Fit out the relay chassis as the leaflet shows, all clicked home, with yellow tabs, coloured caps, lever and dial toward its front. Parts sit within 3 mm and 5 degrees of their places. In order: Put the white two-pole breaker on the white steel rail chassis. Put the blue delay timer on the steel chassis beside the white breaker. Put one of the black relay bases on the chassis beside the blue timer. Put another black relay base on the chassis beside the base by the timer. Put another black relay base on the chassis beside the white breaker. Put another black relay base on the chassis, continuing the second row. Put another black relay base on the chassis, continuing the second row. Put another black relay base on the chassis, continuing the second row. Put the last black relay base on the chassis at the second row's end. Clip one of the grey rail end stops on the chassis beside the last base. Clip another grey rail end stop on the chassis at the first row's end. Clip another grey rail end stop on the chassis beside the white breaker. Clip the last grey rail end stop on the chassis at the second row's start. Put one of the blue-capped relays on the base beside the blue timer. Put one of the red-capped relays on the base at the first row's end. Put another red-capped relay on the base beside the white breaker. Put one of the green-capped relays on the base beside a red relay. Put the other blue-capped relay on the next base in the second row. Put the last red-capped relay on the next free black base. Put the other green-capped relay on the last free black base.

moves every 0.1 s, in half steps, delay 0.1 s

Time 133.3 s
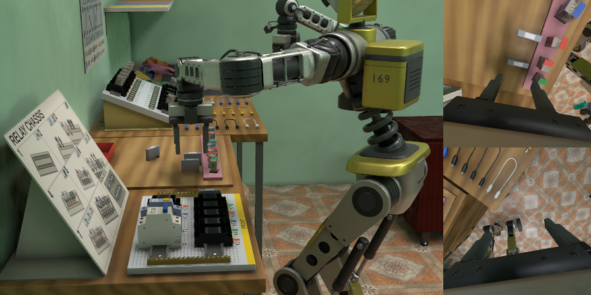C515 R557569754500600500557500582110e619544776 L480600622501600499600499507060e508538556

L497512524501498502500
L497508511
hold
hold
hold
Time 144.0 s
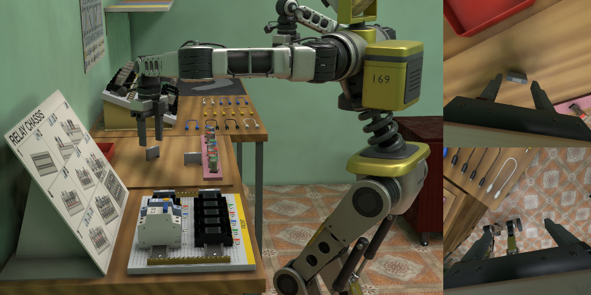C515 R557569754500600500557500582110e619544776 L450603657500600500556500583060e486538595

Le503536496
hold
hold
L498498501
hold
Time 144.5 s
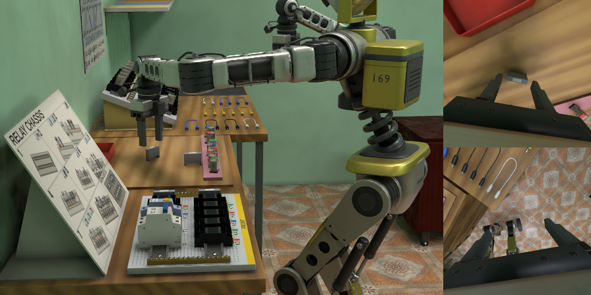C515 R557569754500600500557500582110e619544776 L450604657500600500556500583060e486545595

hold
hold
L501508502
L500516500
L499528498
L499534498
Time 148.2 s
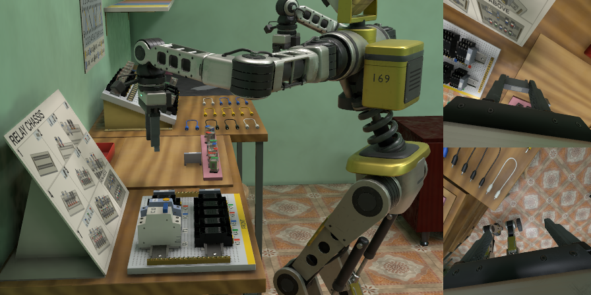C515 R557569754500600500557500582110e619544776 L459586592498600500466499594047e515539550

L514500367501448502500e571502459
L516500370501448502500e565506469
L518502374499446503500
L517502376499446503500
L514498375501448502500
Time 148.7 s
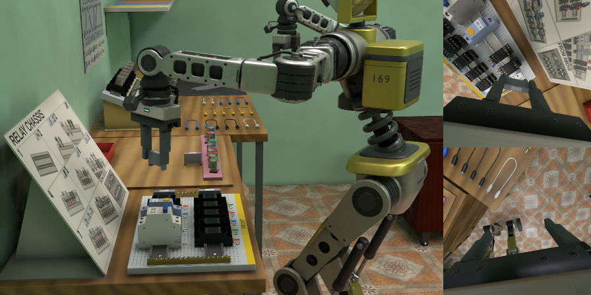C515 R557569754500600500557500582110e619544776 L465586552496600500421497561047e538538539

L513496372502448504500e531502491
L513494372502448504500e520506494
L512496375502450504500
L508498385502454504500
L505498401501460502500
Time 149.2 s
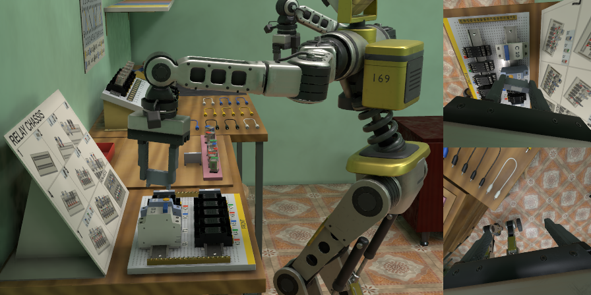C515 R557569754500600500557500582110e619544776 L469585521493600501403493522047e542538538

L504500421501468502500
L505506439499474503500
L503516458499482503500
L504528473500490500500
L503540485
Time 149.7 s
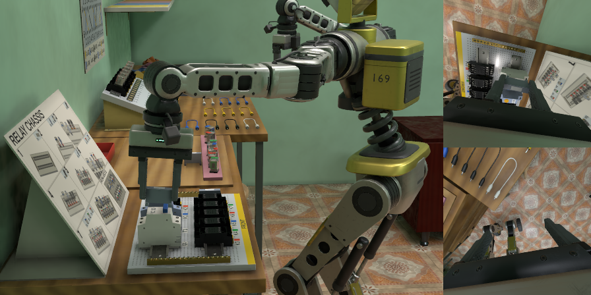C515 R557569754500600500557500582110e619544776 L470588504491600500400491496047e538538539

L502548495
Re500502500 L502548499e504518498
Re500504500 L501546502e504520500
L501540502
L500532500
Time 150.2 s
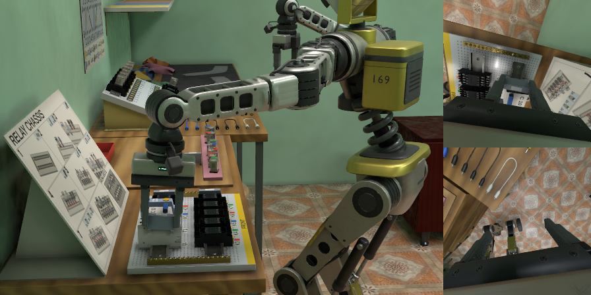C515 R557569754500600500557500582110e619544776 L471600502492600500400492496047e537542539

L500524500
L499518503
L499512503
L498508501
hold
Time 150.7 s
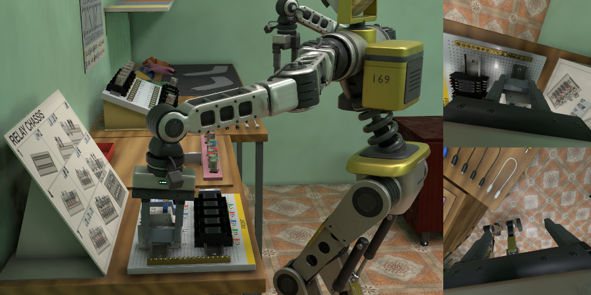C515 R557569754500600500557500582110e619544776 L471606503492600500400492496047e537543540

hold
L501500502
hold
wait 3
L499504503
L499510507
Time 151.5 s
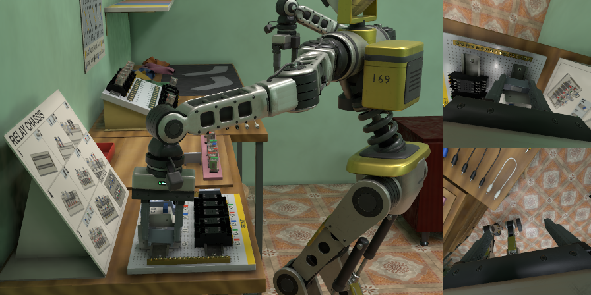C515 R557569754500600500557500582110e619544776 L471606503492600500400492496047e537543540

L497508506
L494502501
L494504501500500496500
L496508502501500488500
L500508500501500488500
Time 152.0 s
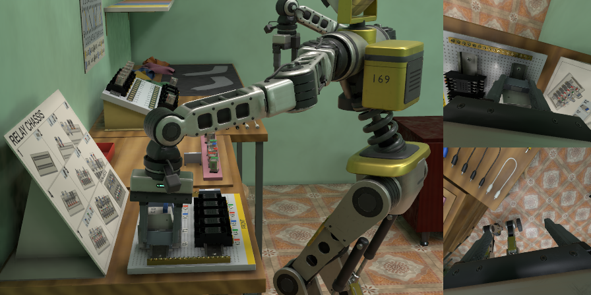C515 R557569754500600500557500582110e619544776 L470608504493600500400493496047e535543540

L503508501500500491500
L503508501
L502508499
L503502501
L503494501
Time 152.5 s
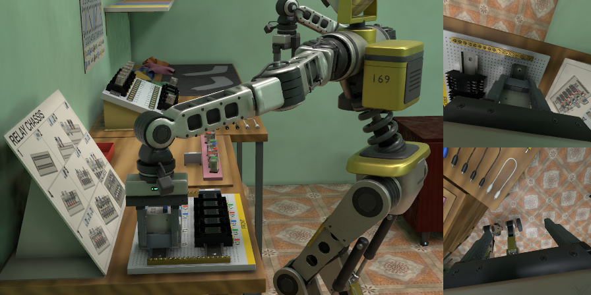C515 R557569754500600500557500582110e619544776 L470609504500600500400500496047e530543542

hold
hold
hold
hold
L503496501501500502514
L503498501501500502508
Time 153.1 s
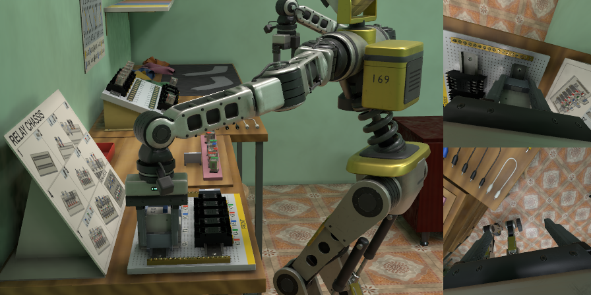C515 R557569754500600500557500582110e619544776 L470609504500600500400500496047e530543542

hold
L500496500500500500500
L499488498
L501476497
L500454500
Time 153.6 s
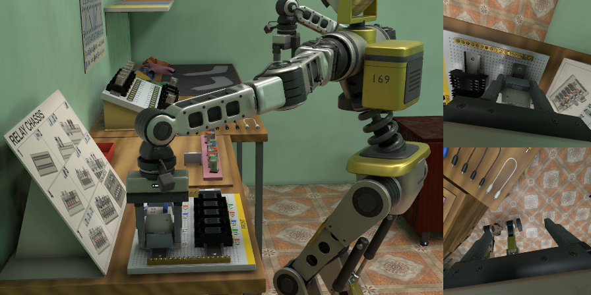C515 R557569754500600500557500582110e619544776 L470607504500600500400500495055e531543542

L499436503
L498434505500502500500
L499442507500504500500e503492496
L499460521500514500500e511498494
L501478538500526500500e522500491
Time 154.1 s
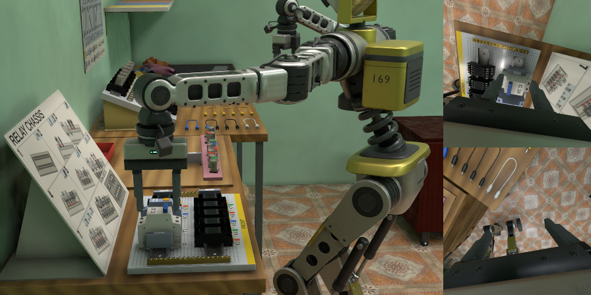C515 R557569754500600500557500582110e619544776 L470591506499600500400499501055e533539541

L504490561499540498500e532502488
L507496580500554500500e537502485
L511500596500564500500e538502487
L516502604502570499500e535504493
L515502612502574499500e524504494
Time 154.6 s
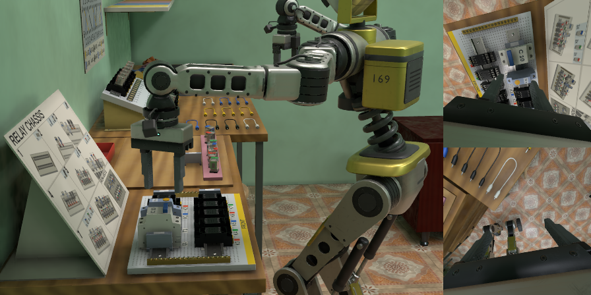C515 R557569754500600500557500582110e619544776 L472589526500600499410500544055e542540538

L512502615502574499500e514502497
L512502615502574499500e500500500
L511500613502574499500e492502502
L510500612502574499500e482502505
L510502614502574499500e471498506
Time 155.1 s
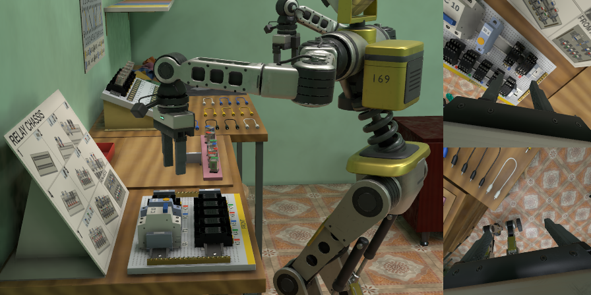C515 R557569754500600500557500582110e619544776 L475589556500600499460500592055e544540538

L510500614502574499500e463498510
L510498612502574499500e455502514
L509498613502574499500
L509500613502572499500
L510502614500572500500
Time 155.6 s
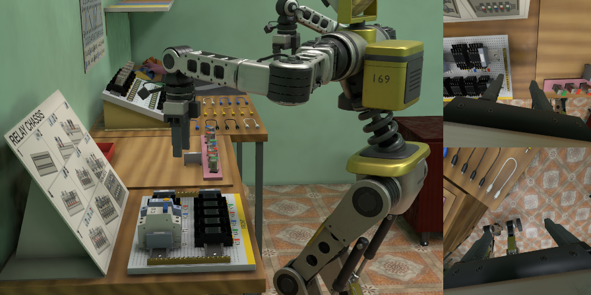C515 R557569754500600500557500582110e619544776 L477589587500600500530500596055e533540541

L512502615500574500500
L510500612502574499500
L508500606502572499500
L504510604502570499500
L501522598500566500500
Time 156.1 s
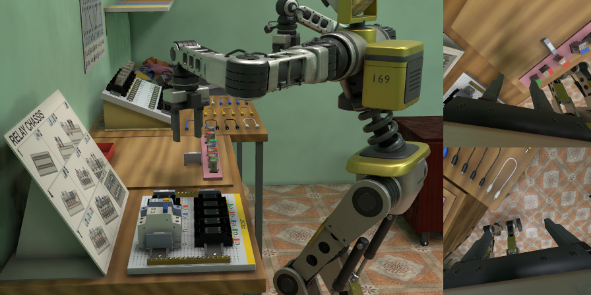C515 R557569754500600500557500582110e619544776 L479590618500600500584500554055e513539552

L504536586500558500500e443504559
L504546572503548501500e455502552
L503546555503536501500
L502536539500524500500
L505524522500514500500
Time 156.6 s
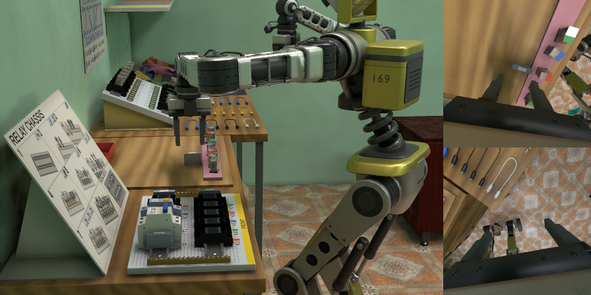C515 R557570754500600500557500582110e619544776 L479600638500600500599500510055e498541568

L504514512501508502500
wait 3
L500500500
hold
hold
L502508499500498500500
